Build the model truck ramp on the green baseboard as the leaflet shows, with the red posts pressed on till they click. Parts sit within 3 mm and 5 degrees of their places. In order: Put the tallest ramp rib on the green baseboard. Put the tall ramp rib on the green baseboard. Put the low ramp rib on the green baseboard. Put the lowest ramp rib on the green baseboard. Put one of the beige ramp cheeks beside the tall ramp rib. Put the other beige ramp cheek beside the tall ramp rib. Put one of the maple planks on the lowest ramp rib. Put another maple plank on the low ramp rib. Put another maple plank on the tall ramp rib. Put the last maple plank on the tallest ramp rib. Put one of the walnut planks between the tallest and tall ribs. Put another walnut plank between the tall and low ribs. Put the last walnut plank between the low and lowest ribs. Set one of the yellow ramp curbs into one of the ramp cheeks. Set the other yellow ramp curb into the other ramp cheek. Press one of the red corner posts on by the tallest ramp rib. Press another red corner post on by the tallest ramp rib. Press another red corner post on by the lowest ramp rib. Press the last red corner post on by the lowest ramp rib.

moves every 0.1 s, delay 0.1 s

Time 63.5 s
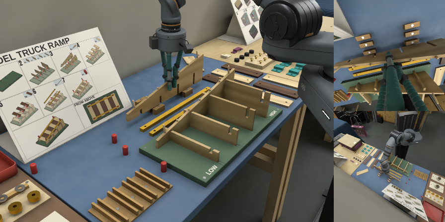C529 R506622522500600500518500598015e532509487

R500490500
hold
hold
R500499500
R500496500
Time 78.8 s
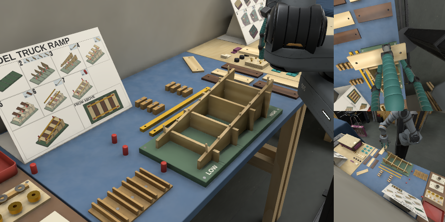C529 R590594509502600503599499484075e577484460

R466510462501500499500
R466510462501500499500
R465510461501500499500
R465510462501500499500
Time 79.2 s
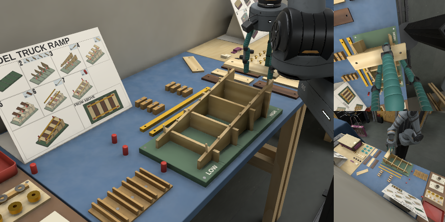C529 R572599490505600506599496484075e569481444

R466510462501500499500
R466510462502501499500e488501473
R465510461e488504474
R465510461501500500500
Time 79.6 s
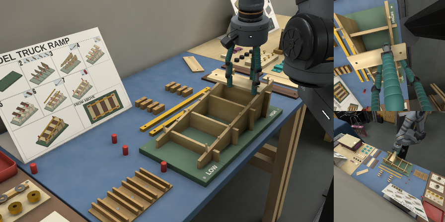C529 R557603474508599508598494483075e562482433

R465510462501500499500
R466510463501501499500
R465510462502501499500
R465510462
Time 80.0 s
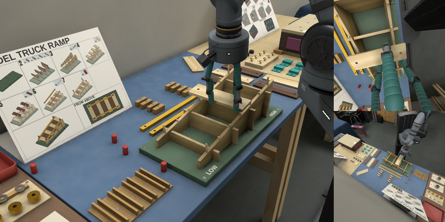C529 R543607459510599510598492483075e556484426

R465510461502500500500
R466510462501500499500
R467509464501500499500
R469509467501500500500
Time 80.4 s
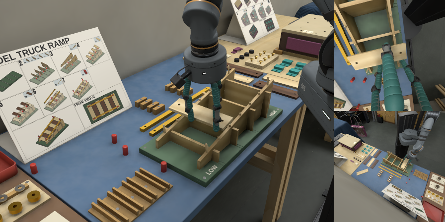C529 R525612441513598514598489482075e544490413

R479512478
R490513489500500501500
R496508497
R499502500
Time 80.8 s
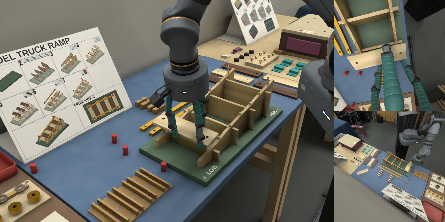C529 R518617432513598515598489482075e539494409

hold
hold
hold
hold
hold
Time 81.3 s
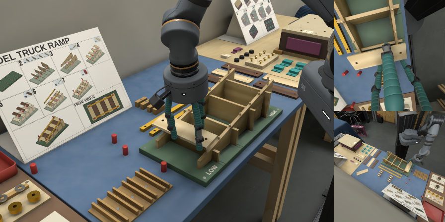C529 R517617432513598515598490482075e539495409

R500503500500501499500
R500505500
R500506501
R500505501
R501505500
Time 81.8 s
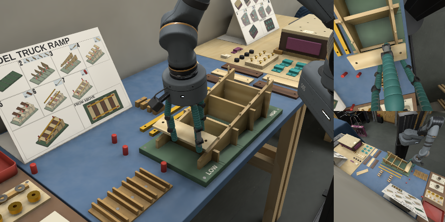C529 R517619432514598515598489481075e537496410

R501504500
hold
R500500501
hold
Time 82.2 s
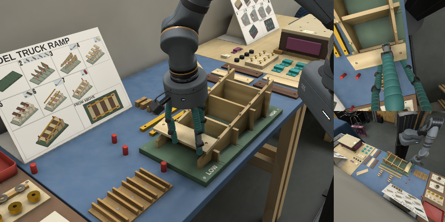C529 R518621433514598515598489481075e537497410

hold
R500504501
R501509501
R501511501
R501510501
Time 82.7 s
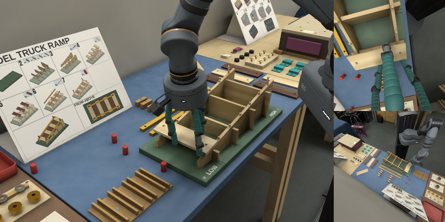C529 R518624433514598514597489481075e535499411

R501508501
R501506501
R501503501
hold
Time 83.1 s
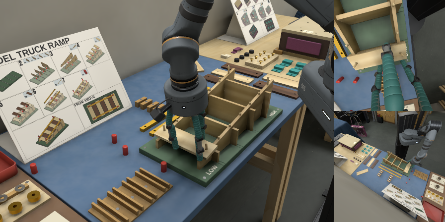C529 R518627433513598515598490481075e535501412

R500501500
hold
R500501500500500499514
R500501500500500500512
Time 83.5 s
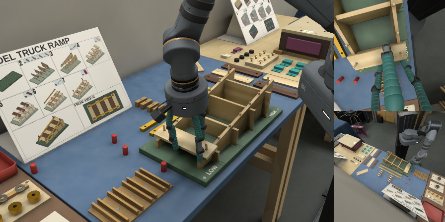C529 R518627433513598515598490481075e535501411

hold
hold
R500498500
R499486498
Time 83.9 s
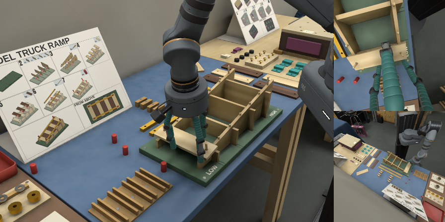C529 R519627434513598515598490481087e535501411

R498472497
R499461498
R500457499
R500456499
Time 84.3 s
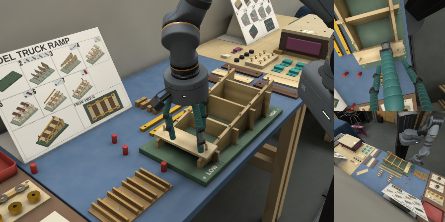C529 R518616433513598516598490481087e539494409

R500458499
R500463500
R500470500
R500479500
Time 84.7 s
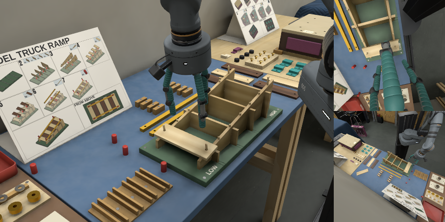C529 R518596432513598515598491481087e551483405

R500486501
R500493500
R500498500
hold
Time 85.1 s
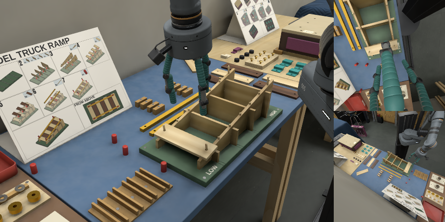C529 R518591432513598515598490481087e552481404

hold
B500499500
B496494495
B488486486
B480476475
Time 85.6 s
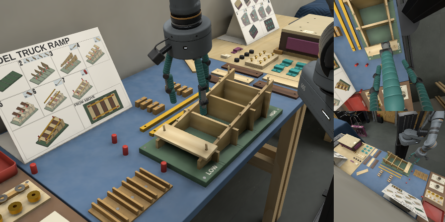C529 R519591435514598515597490480087e554481408

R502499503499500500500 B473466466
B468458459
B466452455
B466449452
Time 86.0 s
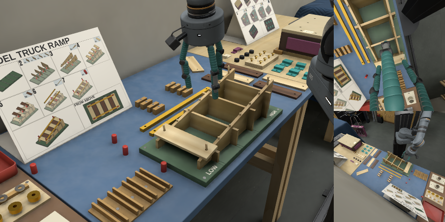C529 R531591457515598514595489471087e562481426

B467447451
R501500500 B471449454
B475453458
B481459464
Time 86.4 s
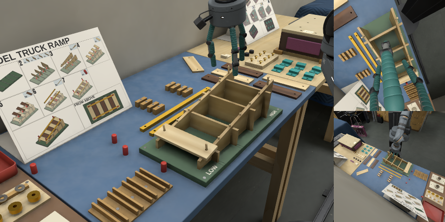C529 R553591494517598511590489457087e579481458

B487468472
B491479482
B496491492
hold
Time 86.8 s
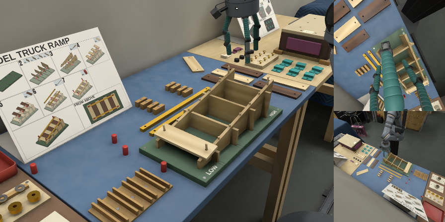C529 R566591515518598509586489450087e589481477

hold
hold
hold
hold
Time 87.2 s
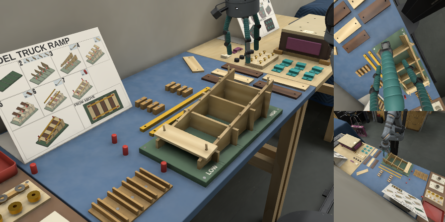C529 R566591515518598509586489449087e589481477

hold
hold
hold
hold
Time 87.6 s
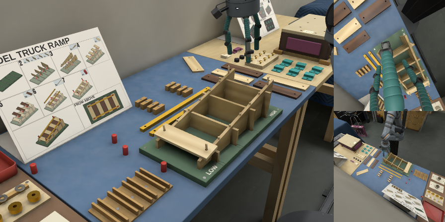C529 R566591515518598509586489449087e589481477

hold
hold
R503510515499497501500
R506521531498494502500
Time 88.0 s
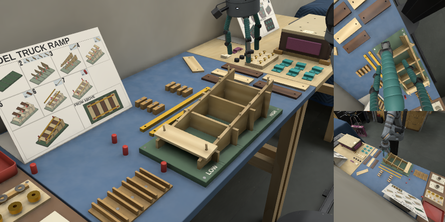C529 R566591515517598510586490450087e589481477

R507527541497493503500
R507528544497493504500
R508529544498492504500
R509530544498492504500
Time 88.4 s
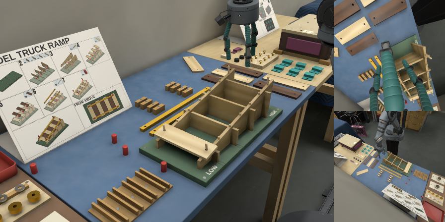C529 R570603533513599506591491460087e586486492

R509530545498492505500
R508529546498491505500
R508529546498491504500
R508529544498492504500
